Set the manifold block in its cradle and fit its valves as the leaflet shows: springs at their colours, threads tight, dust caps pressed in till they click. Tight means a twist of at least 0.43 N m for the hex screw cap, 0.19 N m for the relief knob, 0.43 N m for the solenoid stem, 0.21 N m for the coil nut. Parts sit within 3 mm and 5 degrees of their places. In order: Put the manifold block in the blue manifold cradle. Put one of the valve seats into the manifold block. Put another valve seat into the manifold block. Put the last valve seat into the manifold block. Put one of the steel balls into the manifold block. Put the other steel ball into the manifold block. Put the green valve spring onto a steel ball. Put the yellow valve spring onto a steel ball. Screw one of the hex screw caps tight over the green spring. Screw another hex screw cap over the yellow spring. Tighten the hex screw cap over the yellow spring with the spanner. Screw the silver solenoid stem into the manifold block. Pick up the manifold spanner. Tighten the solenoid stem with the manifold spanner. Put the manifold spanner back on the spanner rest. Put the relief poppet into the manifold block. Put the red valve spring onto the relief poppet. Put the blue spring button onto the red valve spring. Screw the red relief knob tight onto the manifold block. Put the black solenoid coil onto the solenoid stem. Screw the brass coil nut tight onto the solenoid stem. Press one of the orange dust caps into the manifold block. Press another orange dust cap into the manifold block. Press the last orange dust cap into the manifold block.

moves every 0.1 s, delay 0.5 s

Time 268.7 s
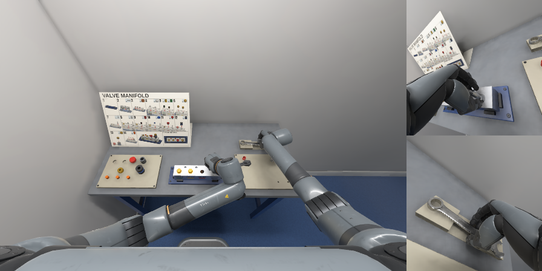C552 R587683382500600500508500600025t517527624i525568625m506568624r487540567e584610272 L515666331501600500548499412020t517472623i525435624m506435624r487460567e453620261 E500552

Rt500506500i499494500m500496500 L501503500t500496500i500504500m500504500e496499505
Rm500496500 Le497499504
Rt500505500m500496501 L499501500t500496500i500504500
Rt500501499m500501500 Lt500496500i500504500m500504500
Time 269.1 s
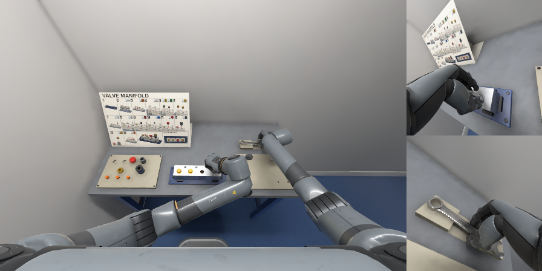C552 R587683382500600500508500600025t517527624i525568625m506568624r487540567e584610271 L515666331500600500567500426020t517472623i525435624m506435624r487460567e456619263 E500552

Rt501506498i500496499m500498499r500500499 Li500504500
Rt501511497i499493498m500496498r500500497 Lt500496500i500504500m500504500
Rt501514496i499492497m500494498 Lt500499500i500500499m500499500
Rr500500497 Lt501495498i500502499m500501499r500500499
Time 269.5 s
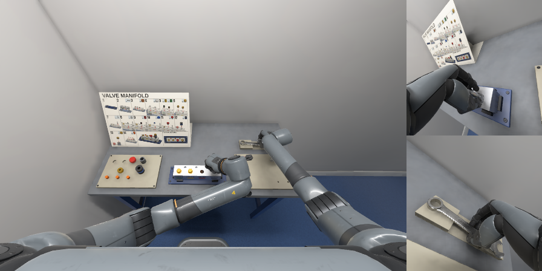C552 R587683382499600500508500600019t517530624i525564625m506565624r487540567e584610272 L515666331500600500567500426016t517470623i525437624m506437624r487460567e455618264 E500552

Rt502514496i499492498r500500497 L500500500500504500500t501490496i500504498m500503498r500500497
Rr500500497 L500500500500522500500t501491497e472500507
Rr500500497 L500499500500542500500t501494498i500503499r500500497
L499499500500552500500t501494498r500500497
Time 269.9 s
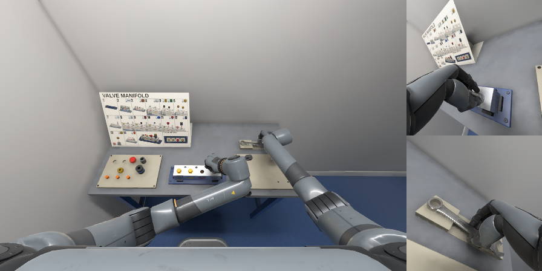C552 R587683382500600500508500600016t517531624i525563625m506564624r487540566e584610272 L515667331500600500567500426007t517466624i524442625m506442624r487460567e455619265 E500552

Rr500501497 L498499500500555500500t500492498m500503499r500500497
L499499500500555499500t499491497i500503499m500503499r500500497
L499500501500554499500t499490497r500500497
Rr500501499 L498500501500554499500m500504499e457466529
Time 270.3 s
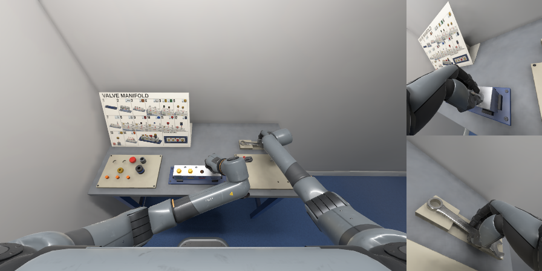C552 R586683382499600500508500600015t517532623i525563625m506564624r487540562e583610272 L515667331500600500556500417004t517464622i524443623m506442623r487460564e450619266 E500552

L498500501500554500500t499491497r500499498
L499500501500553500500
Rr500501499 L499500501499550499500e491442551
L499500502499543499500t498491497m500504498r500499499
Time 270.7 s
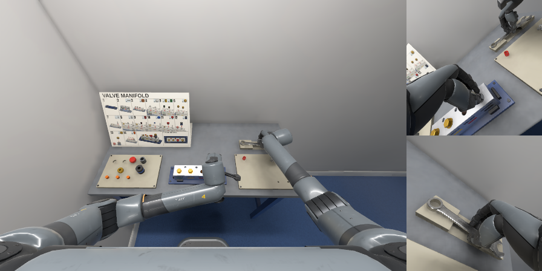C552 R587683382500600500508500600015t517532624i525563625m506564624r487541558e584610272 L515667330499600500481499402003t518463623i524444623m506443623r487460560e427614271 E500552

L499500502499535500500
L499500502500531500500
L499500503500531500500
L500500503500533500500e522494511
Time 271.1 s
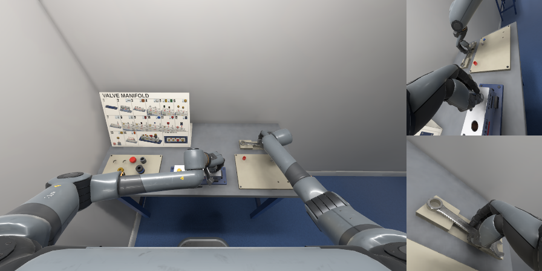C552 R587683382500600500508500600015t517532624i525563625m506564624r487542557e584610272 L515667330499600500417499445003t518463623i524444623m506443624r487459558e413598285 E500552

L500500502500535500500e518519499
L500500501499538500500
L500500501499544501500
L501500501500551501500
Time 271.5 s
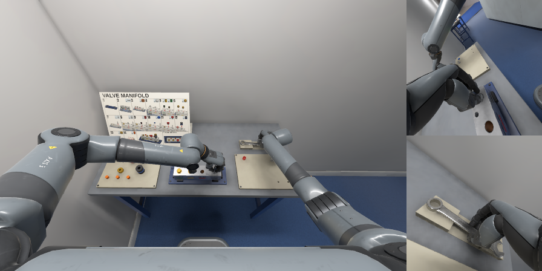C552 R587683382500600500508500600015t517532624i525563625m506564624r486543556e584610272 L514667330500600500400500498003t518463623i524444623m506443623r487458557e417575303 E500552

L501500501500554500500
L501500500499554500500
L501500499500554501500e560496499
L502500499500554501500
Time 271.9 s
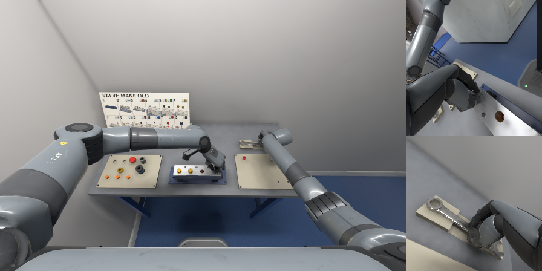C552 R587683382500600500508500600015t517532624i525563625m506564624r486543556e584610272 L513667331500600501412500547003t517463622i524444623m506442624r487458557e426578305 E500552

L502500499500555501500
L502500498500555501500
L502500497501554501500e525494495
L501500497501547501500
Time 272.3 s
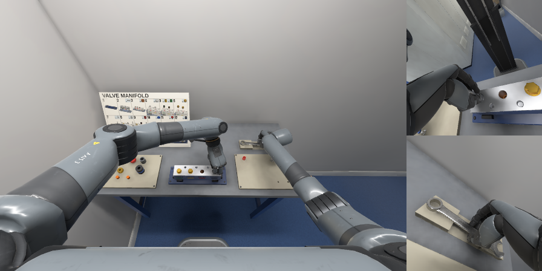C552 R587683382500600500508500600015t517532624i525563625m506564624r486543556e584610271 L513667331501600500470500595003t517463622i524444623m506442624r487458557e448580307 E500552

L501500497500528501500
hold
L500500498i500501500m500505498r500499500
hold
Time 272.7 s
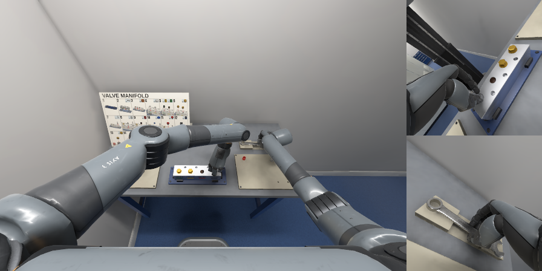C552 R587683382500600500508500600015t517532624i525563625m506564624r486543556e584610271 L513667332501600500548500588003t517463623i524444623m506442623r487458557e467579304 E500552

R500499499 Lt499494498m500503498
R500495499 L500499498t500499500i500501500m500501500r500501500
R500489499 L500498498t500501500i500499500m500499500
R500480497 Lt500501500m500498500
